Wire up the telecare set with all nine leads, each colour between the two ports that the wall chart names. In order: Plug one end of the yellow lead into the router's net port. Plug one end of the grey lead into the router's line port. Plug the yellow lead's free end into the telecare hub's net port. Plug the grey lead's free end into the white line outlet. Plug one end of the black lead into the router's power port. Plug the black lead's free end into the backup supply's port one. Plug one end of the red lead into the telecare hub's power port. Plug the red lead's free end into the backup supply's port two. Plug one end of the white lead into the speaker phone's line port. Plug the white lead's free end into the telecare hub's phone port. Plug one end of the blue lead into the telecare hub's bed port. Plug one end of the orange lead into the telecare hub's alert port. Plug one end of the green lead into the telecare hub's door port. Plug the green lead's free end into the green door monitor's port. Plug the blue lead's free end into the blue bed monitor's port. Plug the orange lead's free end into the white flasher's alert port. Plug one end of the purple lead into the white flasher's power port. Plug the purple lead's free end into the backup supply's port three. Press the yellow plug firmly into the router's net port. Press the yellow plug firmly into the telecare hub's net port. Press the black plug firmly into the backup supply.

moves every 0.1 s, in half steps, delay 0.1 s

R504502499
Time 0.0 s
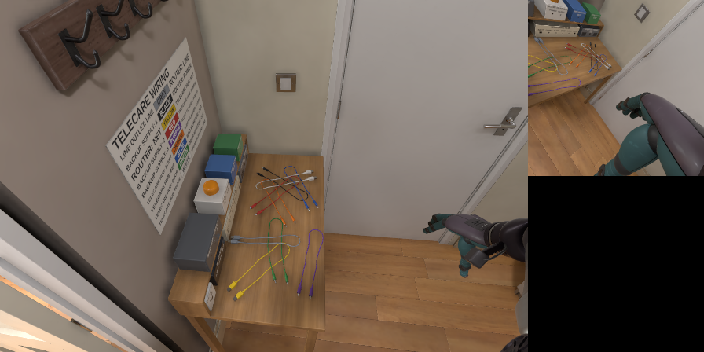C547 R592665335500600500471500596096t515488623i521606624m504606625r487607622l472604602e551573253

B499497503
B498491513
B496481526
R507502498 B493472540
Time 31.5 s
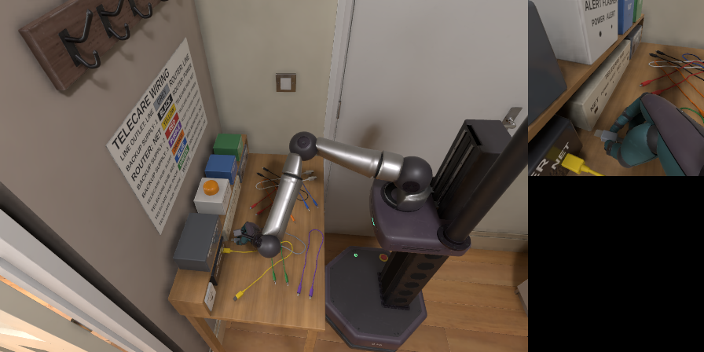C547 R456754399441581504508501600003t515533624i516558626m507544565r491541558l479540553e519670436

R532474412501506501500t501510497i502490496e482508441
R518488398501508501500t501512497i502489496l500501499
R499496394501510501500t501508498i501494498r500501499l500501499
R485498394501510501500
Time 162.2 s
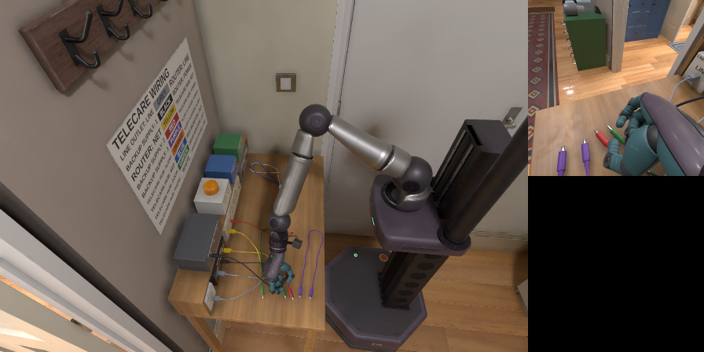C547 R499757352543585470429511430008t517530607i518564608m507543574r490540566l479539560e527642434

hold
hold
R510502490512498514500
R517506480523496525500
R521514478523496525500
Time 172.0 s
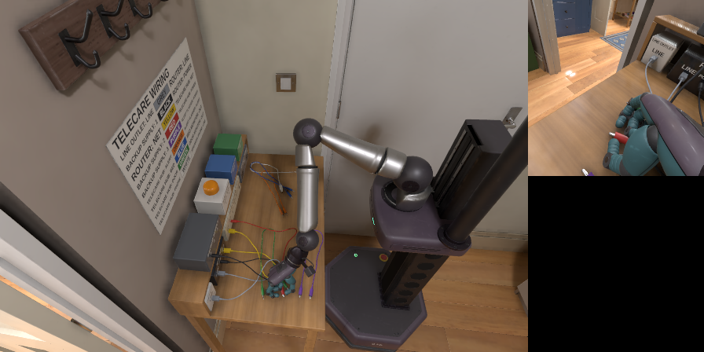C547 R495765348508593465403500477009t518530606i518564608m506543574r490540566l478539559e522659440

hold
R503498506
R503498508t499505501i500495500
R503498508t500505500
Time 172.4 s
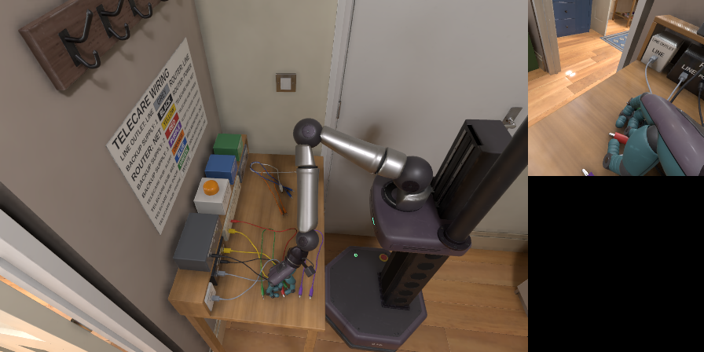C547 R495765348508593465403500477009t518529606i518564608m506543574r490540566l478539559e522659440

Ri501495500
Ri501494500
Rt500501500i501494500
Rt500498500i500499499
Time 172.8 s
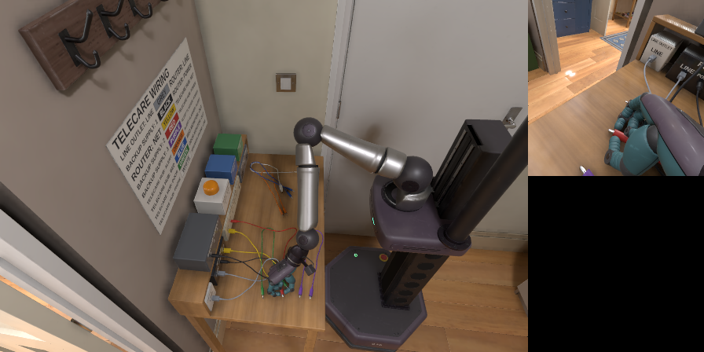C547 R495765349508593465403500477002t518534606i518558609m506543574r490540566l478539559e523659441

Rt500503498i500496497m500500499r500500499l501500499
Rt500507497i501493496m500500497r500500497l501500497
Rt501509496i502491496
R503498494m500500497r500500497l501500497e499504499
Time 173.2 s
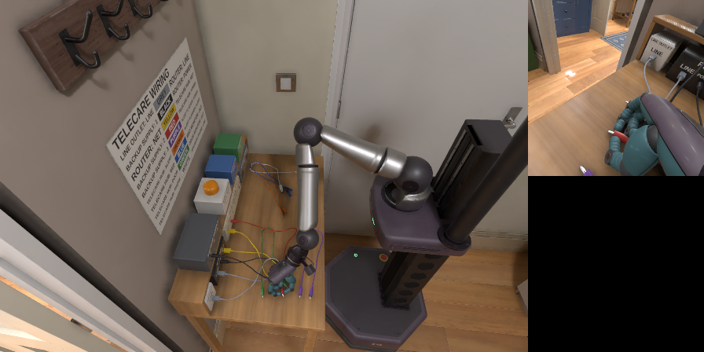C547 R495765349508593465403500477001t518534606i519556607m506543573r490540565l479539558e523659441

R503498486m500500497r500500497l501500498e494504489
R504498470m500500497l500500498e490506479
R504496462t501507497m500500497r500500497l500500498e487504468
R503498459t500505498i500495497m500500497l500500498e487504465
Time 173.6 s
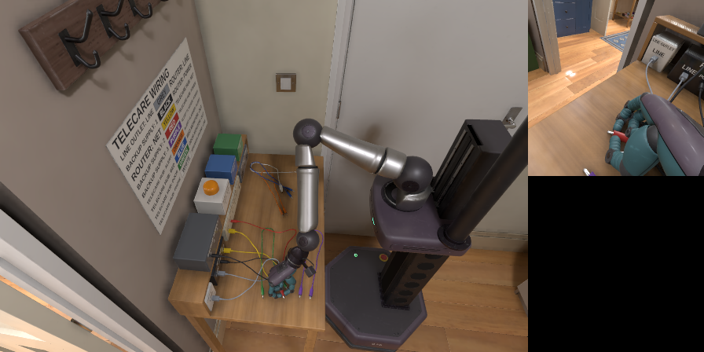C547 R495765347508593465403500477000t518534606i520555608m506543569r490540561l479539555e522659439

R502498466t500504499i500496498e488502469
R502498480t500502499i499499499m500500501r500501500l500500501e493502479
R503498491t500498501i499504500m500500505r500500502l500500503e496502490
Rt501496500i499508499m500500503r500501505e499502496
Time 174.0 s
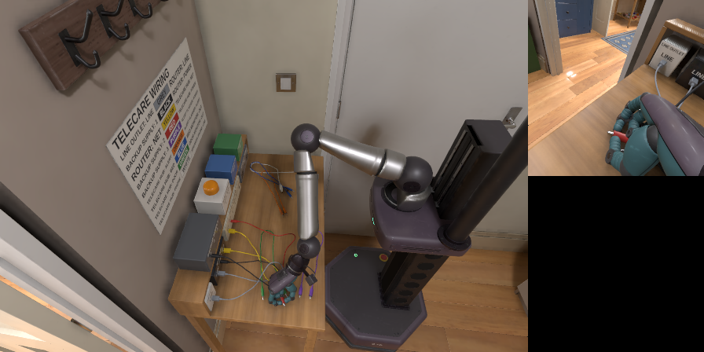C547 R496765341509593465403500477000t517534607i519556608m506543567r490540559l479539554e520660434

Rt500496500i499507499m500500502
Rm500500502r500501503l500500503
R500498503r500500502l500500503
R499498513m500500502r500500502
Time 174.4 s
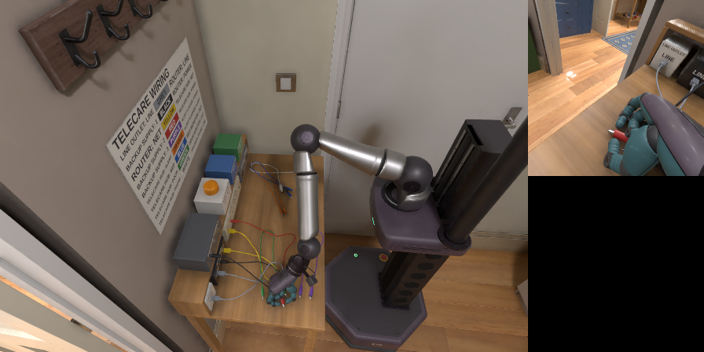C547 R496765340508593465403500477008t517530607i518564607m506543571r490541564l478539557e520660434

R495498523m500500502
R496498521m500500502
hold
hold
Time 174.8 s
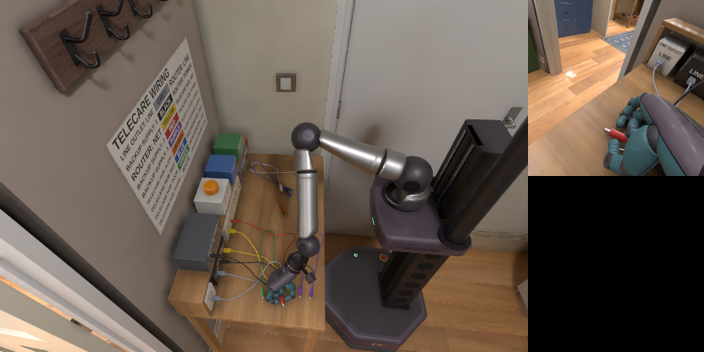C547 R495765343508593465403500477009t517530607i518564607m506543573r490541566l478539559e521659436

hold
R501500504
R500500506t500505500i500496501
hold
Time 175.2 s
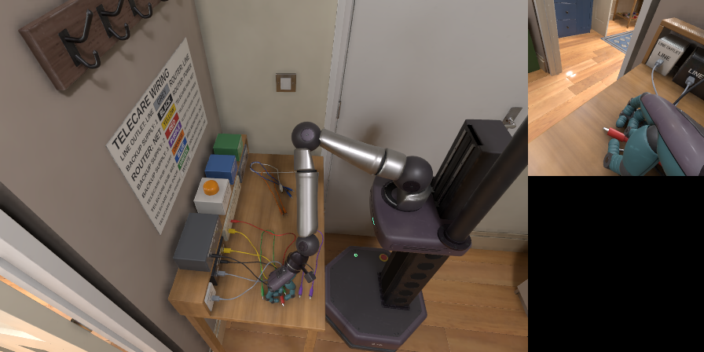C547 R495765343508593465403500477009t517530607i518564607m506543574r490541566l478539559e521659436

Ri500495500
Ri501494500
Rt500501500i501494500
Rt500498499i500499499
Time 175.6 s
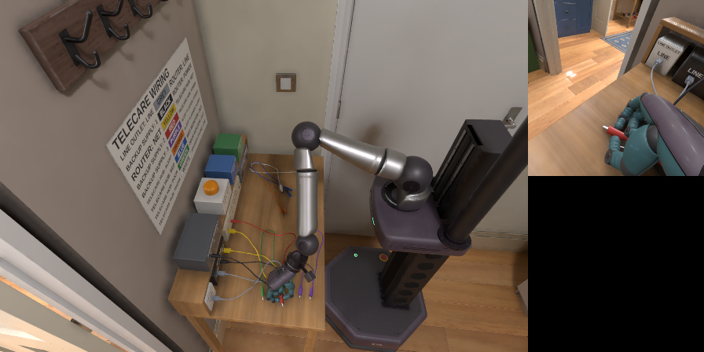C547 R495765344508593465403500477001t517534607i518559608m506543574r490541566l478539559e521659436

Rt501503498i501496497m500501499r500500499l501500499
Rt500507497i501493496m500500497r500500497l501500497
Rt501509496i502492496
Rt500505498i501495498m500500497r500500497
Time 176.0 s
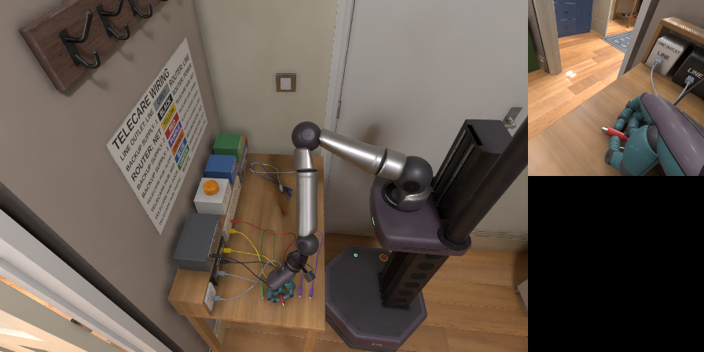C547 R495765344508593465403500477001t518534606i519556607m506544572r490541565l479539558e521659436

Rt500503499i500497499m500500497r500500497l500500498
Rm500500497l500500498
Ri500496498m500500497r499500497l500500498
Rm500500497l500501498
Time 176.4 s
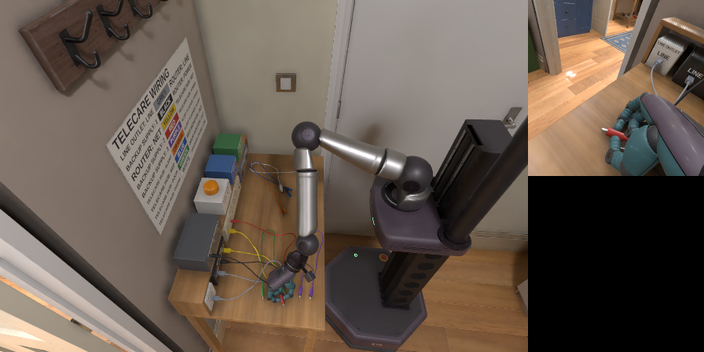C547 R495765344508593465403500477001t517534607i519556608m507543569r491540561l479540555e521659436

hold
Rt501504498m500501499r500501499
R501490504t501506497i501494497m500501499r500501499l500501499
R499476507m500501498r500501498l500501498
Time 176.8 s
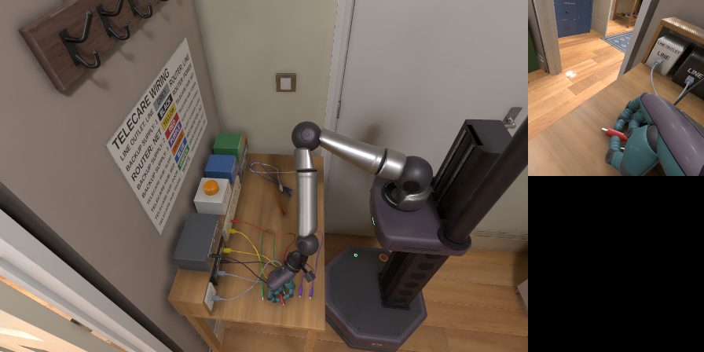C547 R495765344508593465403500477001t517534606i519556608m507544566r490541559l478541553e521659436

R493458513500512500500r500501498e511464503
R485446521500532500500m500501498e513462501
R478438529499554499500r500501499
R475438534497566500500r500501499
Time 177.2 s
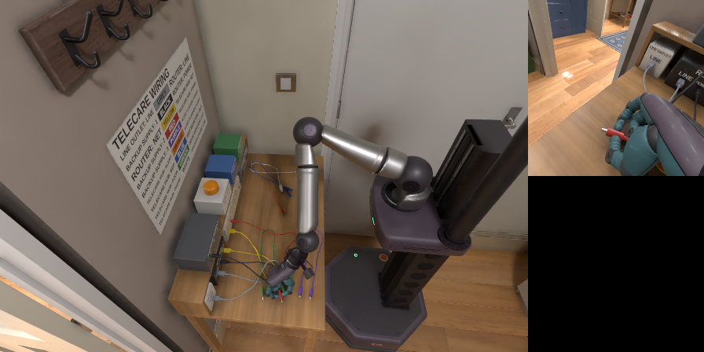C547 R493760345506593464401500483001t517535606i519556608m507545564r490542557l478542551e522654437

R474434536497572500500t501507497i502493497
R471424536499572501500t501509496i502492496e511458480
R470420535499574501500t501510495i502491495
R470422535499574501500t501511494i501490493
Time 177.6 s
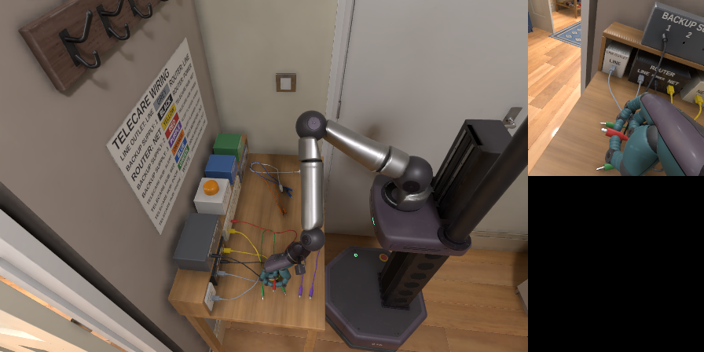C547 R488749351492593463403500523001t517535606i520556608m507545563r490543556l478542551e524648435

R468432536499574501500t502512494i501488493
R465442536499574501500t502513493i501488492
R462450536499574501500e494492466
R461452537499574501500e492498468
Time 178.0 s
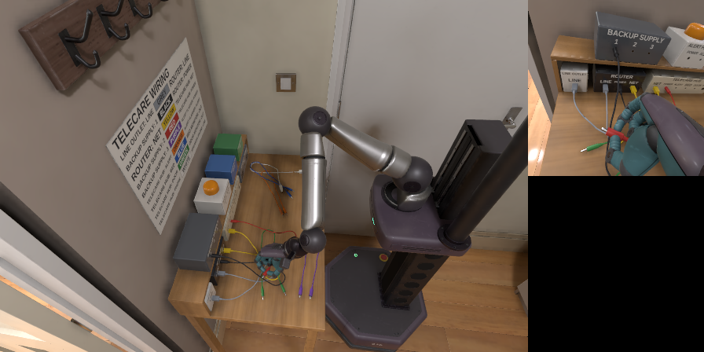C547 R482737357476592469421500561000t518535606i519555608m507545563r490543556l478542551e526641430

R458452538500574503500e491502466
R455452538500574503500
R454450536500574503500
R451452536500574503500
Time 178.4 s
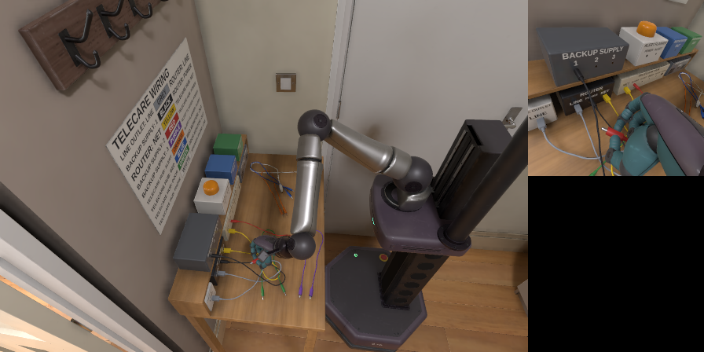C547 R474729364464591481454500589000t518535606i519555608m507545563r490543556l478542551e524641425

R443458539500574503500t501510495i502490494
R434470542500572503500t501507497i502493496r500501499l500500499
R426490542500562503500t500505498i501494497
R420514540500542503500t500506497
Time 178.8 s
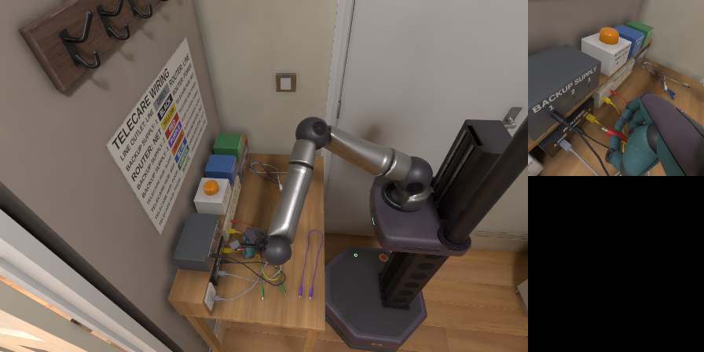C547 R464722371458591498495500600000t518535606i519556608m507545563r490543556l478542551e522643418

R423530534500524503500t501508496i501493495
R435532524t501509496i502491495
R458524512t501510495i502490494
R479512507t501511494i502489493
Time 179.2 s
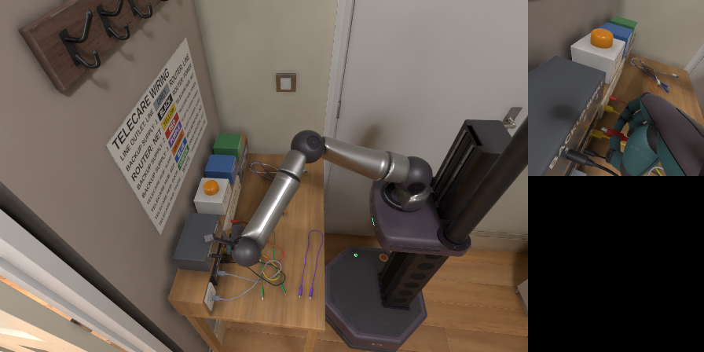C547 R451726377458591506515500599001t518535606i519556608m507545563r490543555l478542550e519651413

Rt501508496i501493495
Rt501505498i501494497
hold
hold
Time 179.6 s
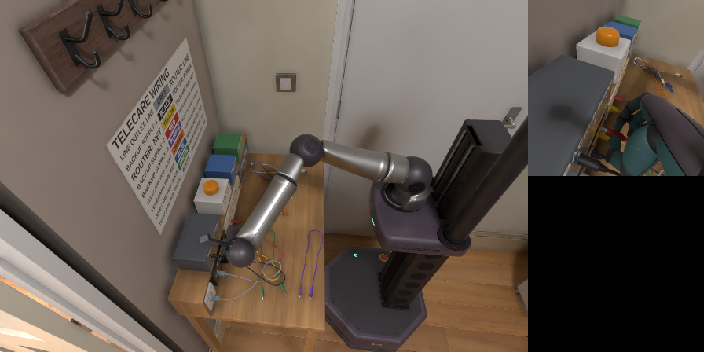C547 R448728377458590506515500599001t517535606i519556608m507545563r490543555l478542550e518652412

Rt501506497
R500496500
R496494501499500496500
R492494503
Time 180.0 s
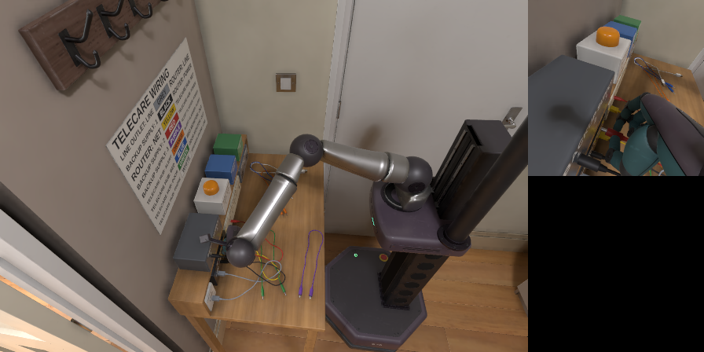C547 R448728377458590506515500599001t518535606i519556608m507545563r490543555l478542550e518652412

R490496504
R490498504
R492498503
hold
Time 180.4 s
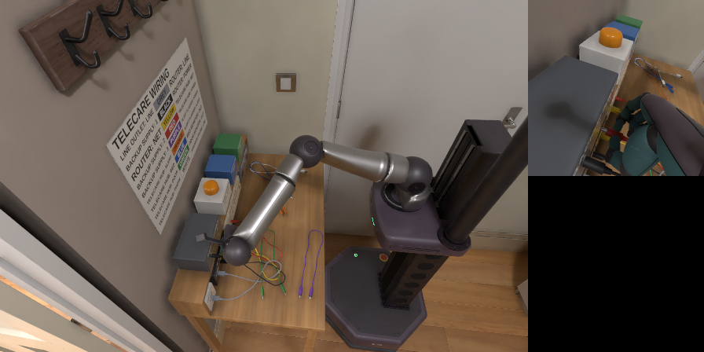C547 R446727378460591506515500599001t518535606i519556608m507545563r490543555l478542550e518653411

R496496501
hold
R497494503
R499494501t501507497i501493495
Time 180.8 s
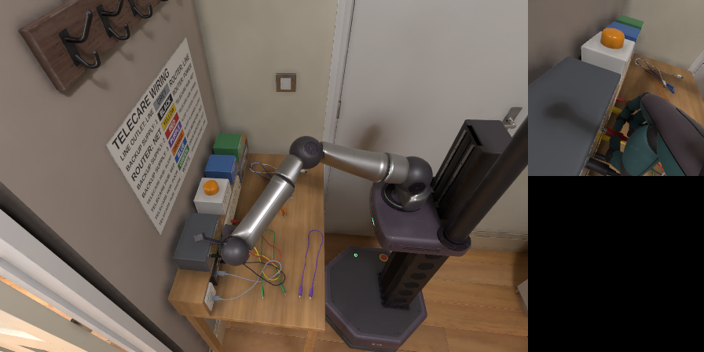C547 R445727378460591506515500599001t518535606i519556608m507545563r490543555l478542550e518653411

Rt501508496i501491494
R499496501500500500500t501509496i501490494
Rt502511495i502489493
Rt502512494i503488492
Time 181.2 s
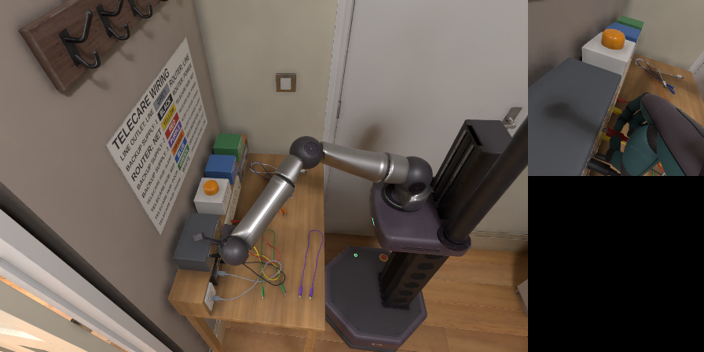C547 R445727378460591506515500599001t517535606i518556608m507545563r490543555l478542550e518653411

hold
hold
hold
R497498503
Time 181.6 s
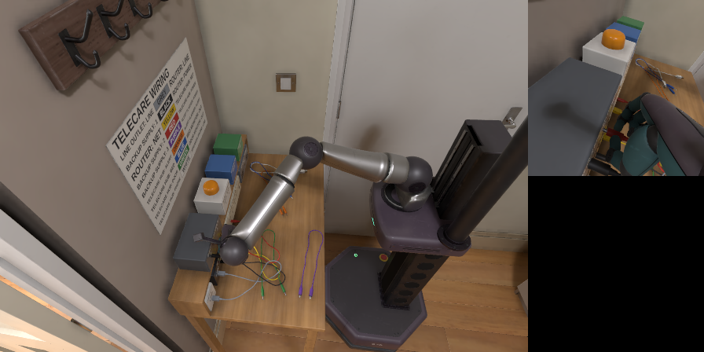C547 R445727378460591506515500599000t517535606i518556608m507545563r490543555l478542550e518653411

R494498503t503517490i504483488r500500501l501500501
R489498503t503518489i504482487
R487496502t503519489i504481487
R484496502i504481486
R483496503
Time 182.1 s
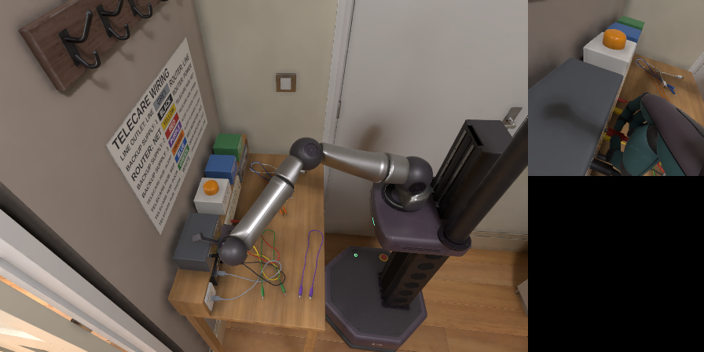C547 R444727378460591506515500599000t517536606i519556609m507545563r490543556l478542551e518654410

hold
hold
hold
R499496501
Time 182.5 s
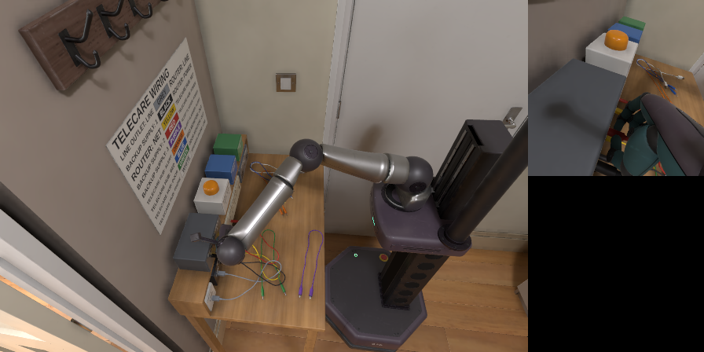C547 R443727378460591506515500599000t516536606i519556609m507545563r490543556l478542551e517655409

R501496501t503514493i503485490
Rt501505498i501494497
Rt500499500i500501500
Rt500497500i500503500
R501498501t500494500i500505500
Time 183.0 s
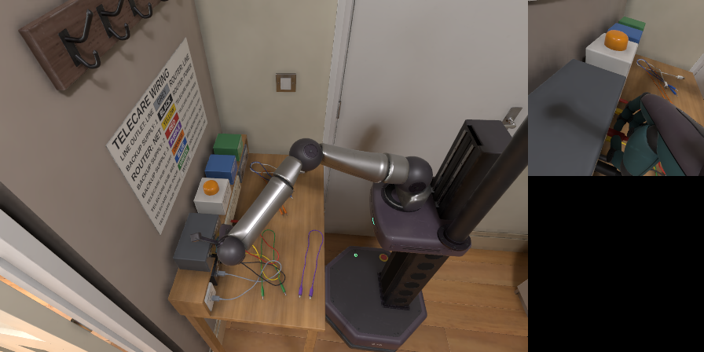C547 R443726378460591506515500599000t516536606i518557609m507545563r490543556l478542551e517654409

Rt501492502i499508499m500499505r500498504l500499501
Rt501494502i499506499m500498507r500499504l500498505
Rt501495501i499502499m500498507r500499504l501498505
R503498497t501496500m500500506r500500504l500499502
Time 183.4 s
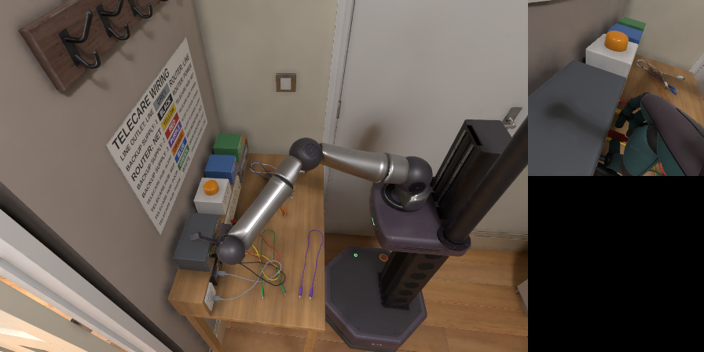C547 R443726378460591506515500599008t517531607i518565608m507544567r490542559l478540553e518654410

R508486497t501495500m500500504l501499503
R518472495m500500503e503488508
R549466492r499500502l500500502
R579468493t500501500l500500501
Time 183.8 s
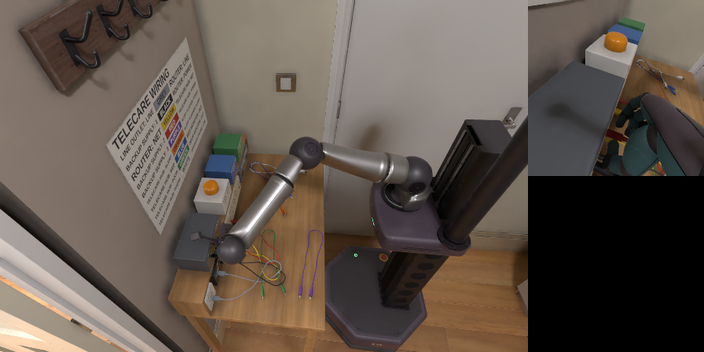C547 R444725377460591505514500599012t518527606i518564608m507543573r490542563l479539558e518653410

R602472492t500503500r500499501l500500501
R605476492t500503500r500499501l500500501
R590480493t500502500e521454515
R568484496r500499501e521456501
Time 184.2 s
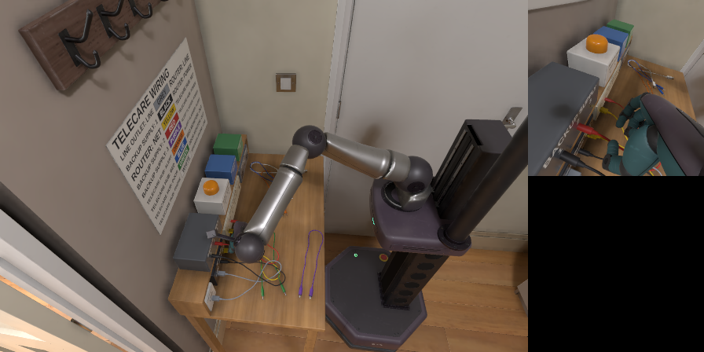C547 R458720376459591506514500599010t518528607i518564608m507543574r490541565l479539559e521646416

R542490499e515466495
hold
hold
hold
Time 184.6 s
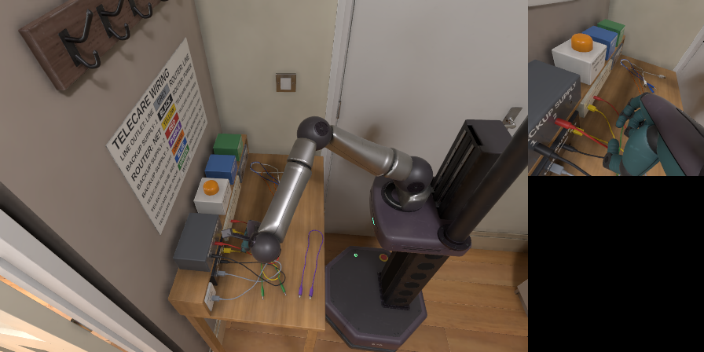C547 R466718375459591506514500599009t518530607i518564608m507543574r490540566l478539559e524640416

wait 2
Rt500498504i499504506
Rt500487514i497516515
Rt500474517i498531516
Rt499465512i499534508
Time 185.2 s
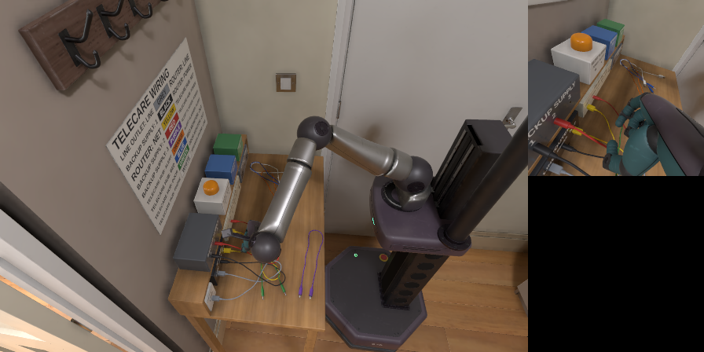C547 R466718375460591506515500599016t518526612i516571616m507543574r490540566l478539559e524640416

Rt499472503
Rt498484499i501510499
Rt498493498
Ri500501500
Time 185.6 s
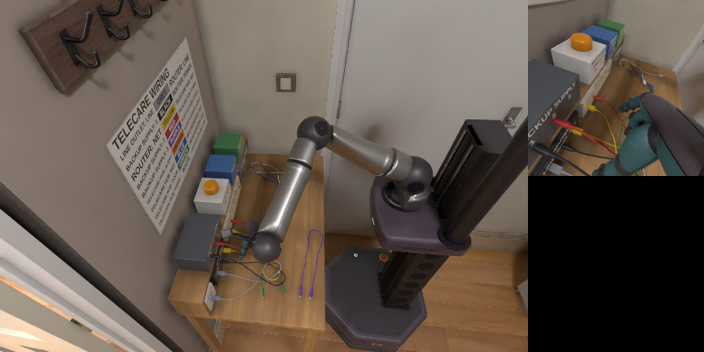C547 R466718375460591506515500599069t517490624i515605624m507543574r490540566l478539559e524640416

R506498503500498500500t499510501i499495501
R524496507500494500500t500515501i500488501
R544494518500484500500t500514501i500485501
R563496544500458503500i500487500
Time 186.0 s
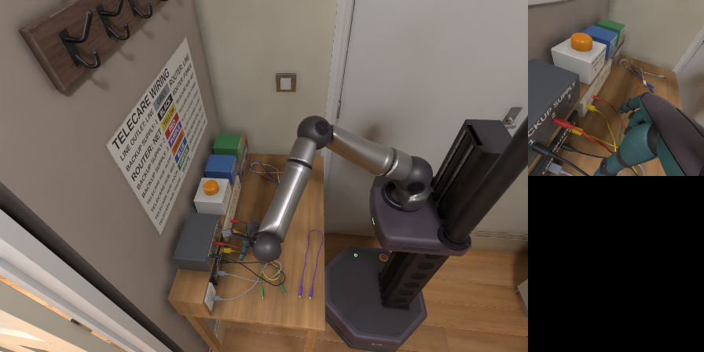C547 R467718375460591505514500599061t515495624i515599625m507543574r490540566l478539559e524639416

R572500575499432504500i500488500
R573506603499412507500t500503498i500488500e602426651
R570512618497404506500t500510500i500488500e630428662
R563516619497402506500t500512500i500488500e657424643
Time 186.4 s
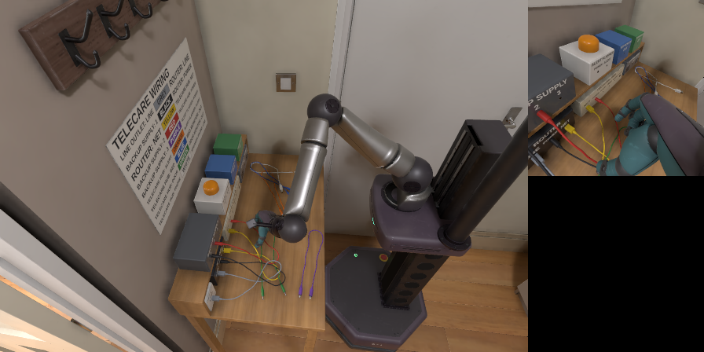C547 R477718385458590492481500598043t515504624i515581625m507543574r490540566l478539559e534629433

R557518619497404503500t500511500i500493500e672436627
R552522619497406503500t500510500i500495500
R546524622497406503500t500509500i500497500
R541524625494406503500t500501499i500496499
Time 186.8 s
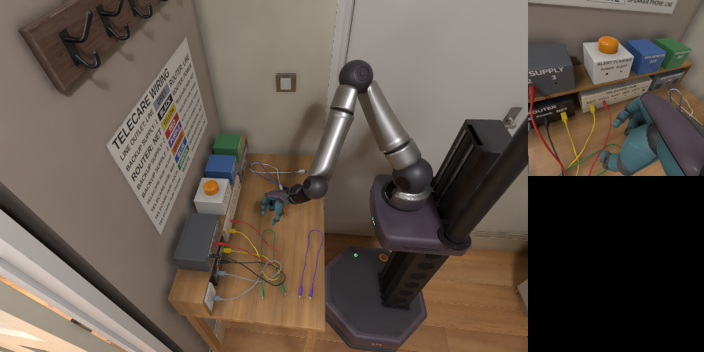C547 R486721404467589469432500573024t515518624i515570625m507543574r490540566l478539559e561618456

R536524627494404503500t501512497i502484496m500500498r500500498l501501499
R534524632492404503500t500504499i500496499m499500500r501500500l501500500
R531526638492402503500t501514497i501490497m500500498r500500498l500501499
R531530641493400502500t500497501i499505502m500500501r500500501l500500501
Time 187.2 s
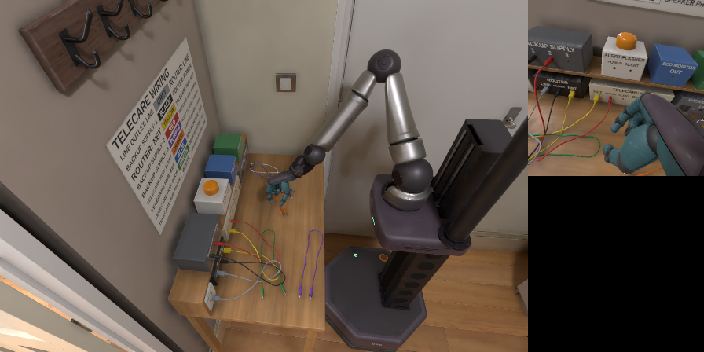C547 R493725423488587453404501527008t516528623i516559623m506543573r490540565l479539559e584620471

R531534644494398500500t500506499i500496499m500500499r500500499l500500499e468566544
R531538641493398499500t499494502i499509502m500500502r500500502l500500501e440582542
R529538637494398497500r500500501
R528540632494398494500
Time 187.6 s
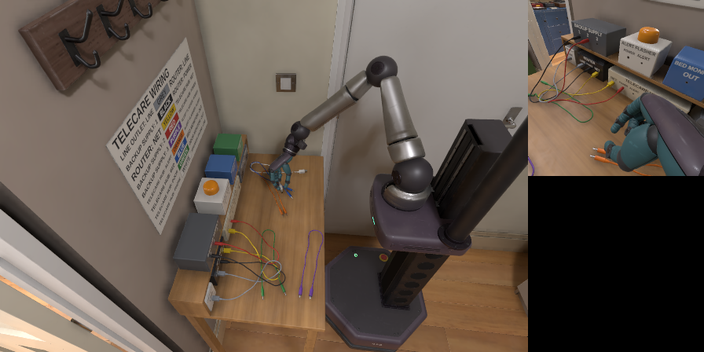C547 R499730446516585451405500469006t516531623i516560624m506543573r490540565l479539559e583630478

R526542631496398493500
R526546628496398493500
R526548625497398494500
R528554618498398493500
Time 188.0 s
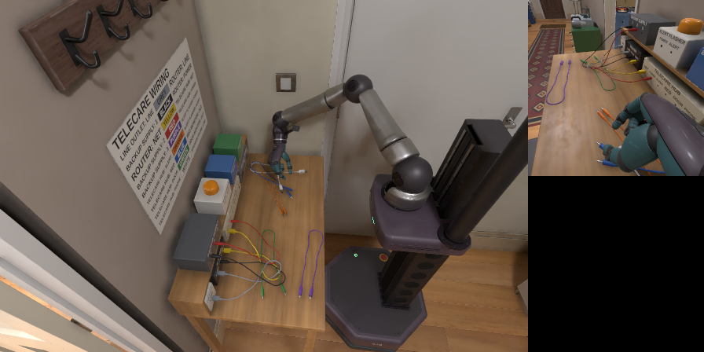C547 R505737469543583466438500421014t515526624i515567625m507543574r490540566l478539559e568650483

R530560610500400492500
R531562589500416492500
R529560565500444494500
R522548538501470499500
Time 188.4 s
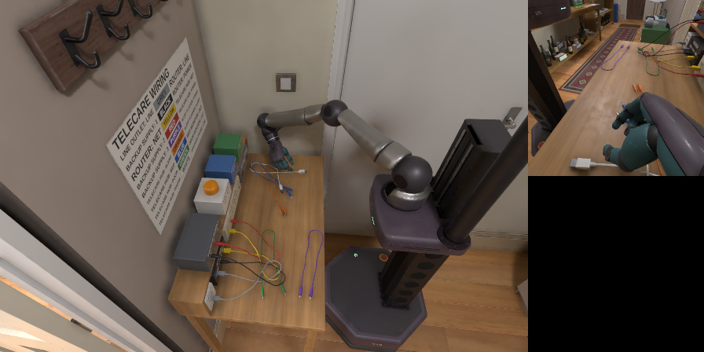C547 R512747490558581494490500401014t515526624i515567625m507543574r490540566l478539559e550671478

R512530517
hold
hold
hold
